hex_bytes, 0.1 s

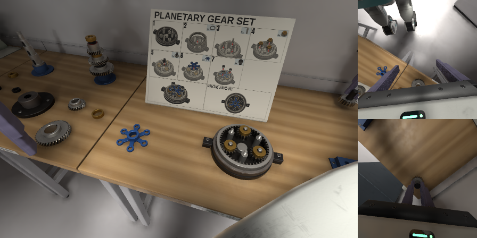R 587 354 460, 0 100 0, -41 0 91, 19. L -309 236 132, 0 100 0, -89 0 -45, 128. Base. Head -27 46. Camera 1265, 0 72 69, 100 0 0

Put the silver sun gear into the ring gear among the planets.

8F9804779800800800FF4800800800800800800000800800800800800
